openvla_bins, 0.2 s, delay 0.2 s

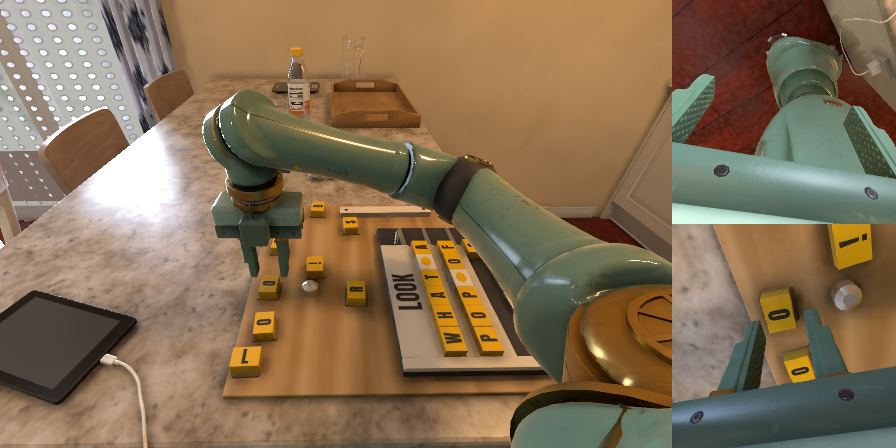R -100 65 493, 0 81 59, 100 1 -1, 34. L -295 109 5, 0 81 59, 71 -41 57, 110. Base. Head -45 36. Camera 406, 0 -81 -59

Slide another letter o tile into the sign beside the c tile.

128 128 128 128 128 128 79 128 128 128 128 128 128 255 128 128 128 128 128
